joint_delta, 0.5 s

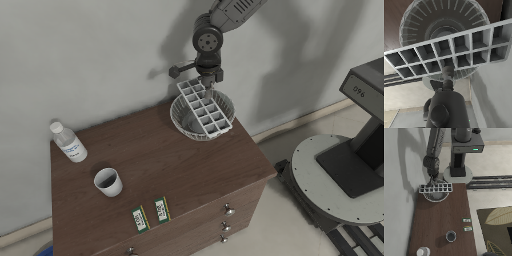R joints 29 50 2 87 -3 43 -26, 541 -250 127, 0 0 -100, 0 -100 0, 40. Torso joints 380. Camera 759 215 607, -20 -60 -77, -92 39 -6

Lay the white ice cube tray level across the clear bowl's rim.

R504368503622504512499500
